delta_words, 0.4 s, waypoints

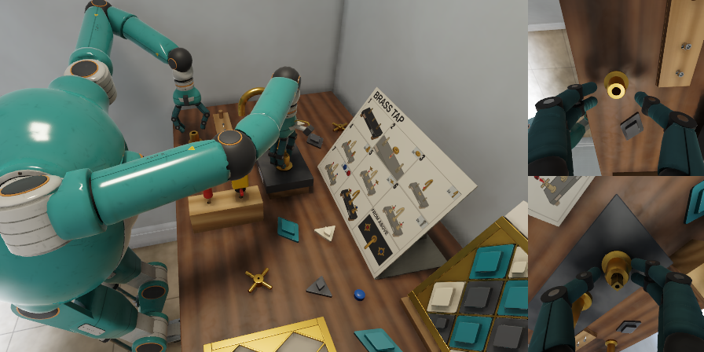R 47 596 775, 0 100 0, -49 0 -87, 42, tips 0 -30 146, 12 29 146, -12 29 147. L -262 623 998, 0 100 0, 99 0 11, 53, tips 0 35 145, 12 -34 146, -12 -34 146. Base. Camera 692, -1 65 76, 100 2 0

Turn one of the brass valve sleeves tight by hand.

R tipaway 0 close 13t500509500i500493500m500493500 L right 0 close 1t500500500i500501500m500500500 B500500500
